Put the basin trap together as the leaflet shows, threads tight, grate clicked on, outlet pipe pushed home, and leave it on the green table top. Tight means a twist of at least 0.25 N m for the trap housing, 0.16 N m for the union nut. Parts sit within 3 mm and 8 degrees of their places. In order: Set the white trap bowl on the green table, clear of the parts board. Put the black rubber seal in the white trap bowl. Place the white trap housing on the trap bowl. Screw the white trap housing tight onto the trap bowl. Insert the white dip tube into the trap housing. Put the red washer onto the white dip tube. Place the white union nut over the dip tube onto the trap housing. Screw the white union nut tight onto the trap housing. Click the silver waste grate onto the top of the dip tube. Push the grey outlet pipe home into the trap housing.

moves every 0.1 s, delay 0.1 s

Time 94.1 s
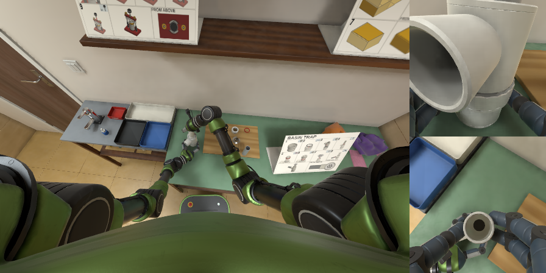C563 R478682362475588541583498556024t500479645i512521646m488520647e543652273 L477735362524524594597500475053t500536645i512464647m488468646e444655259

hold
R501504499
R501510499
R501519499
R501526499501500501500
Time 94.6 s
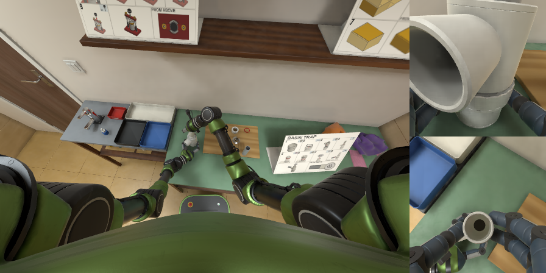C563 R478685362475588541583498556024t500479645i512521646m488520647e543652273 L477735362524524594597500475053t500536645i512464647m488468646e444655259

R501530499
R501530499
R500526499
R500522499
R500515499
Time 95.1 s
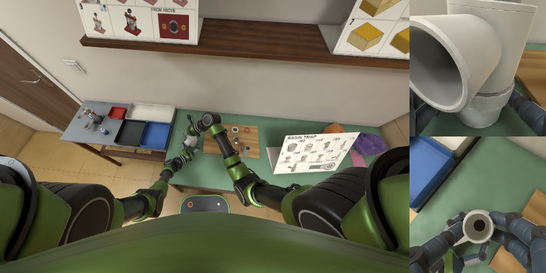C563 R478696362474587541583498556024t500479645i512521646m488520647e544653271 L477735362524524594597500475053t500536645i512464647m488468646e444655259

R501509499
hold
R501502499
hold
R500500499
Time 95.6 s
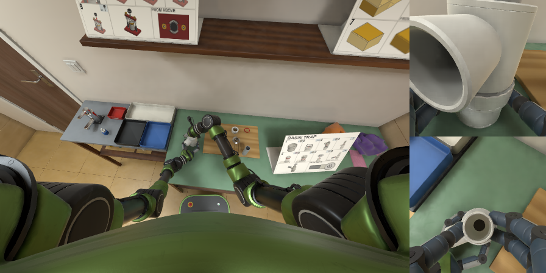C563 R478699362474587541583498556024t500479645i512521646m488520647e544653271 L477735362524524594597500475053t500536645i512464647m488468646e444655259

hold
hold
Rt500508498i500494499m500491497
Rt500494503i500509503m500506502
Rt500471506i500524505m500526505
Rt500459503i500538503m500542503
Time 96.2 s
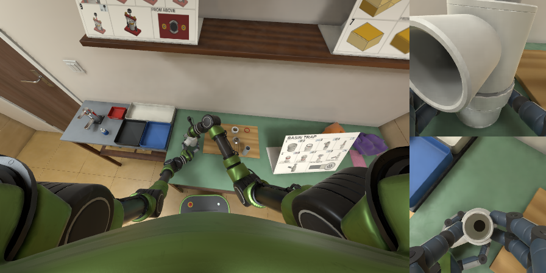C563 R478699362474587541583498556041t500470649i512530649m488527649e544653271 L477735362524524594597500475053t500536645i512464647m488468646e444655259

Rt500457497i500538499m500538500
Rt500471494i500528496m500527496
Ri500517496m500518495
Ri500510497m500511497
hold
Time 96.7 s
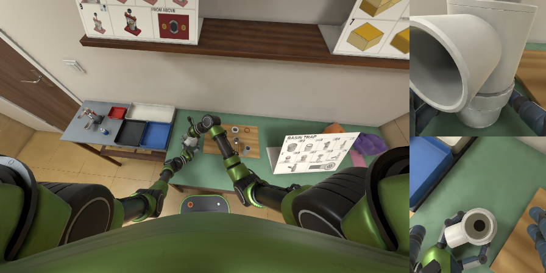C563 R478699362474587541583498556126t500426646i512571647m488572647e544653271 L477735362524524594597500475053t500536645i512464647m488468646e444655259

R502493498500501500500t500508500i500492500m500492500
R504482496500502500500t500512500i500488500m500488500
R516478490500507500500t500512500i500489500m500489500
R535484481501515500500t500511499i500490499m500491499
R553496473501523500500t500511500i500489500m500490500
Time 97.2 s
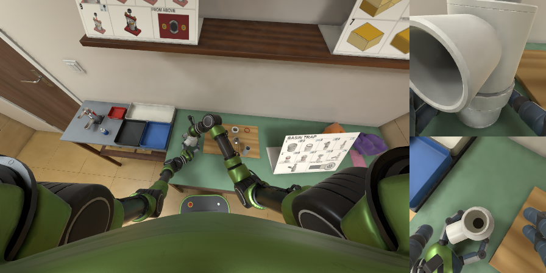C563 R482694360477587543586498551102t500440646i512559647m488559647e546654267 L477735362524524594597500475053t500537645i512464647m488468646e444655259

R564507468501528500500t500512500i500489500m500490500
R569514470501532500500t500512499i500488499m500489499
R572518476502534500500t500512495i500489495m500489497
R574519486502536500500t500512489i500488490m500489492 L500499500
R575519496502538500500t500512485i500488485m500486485
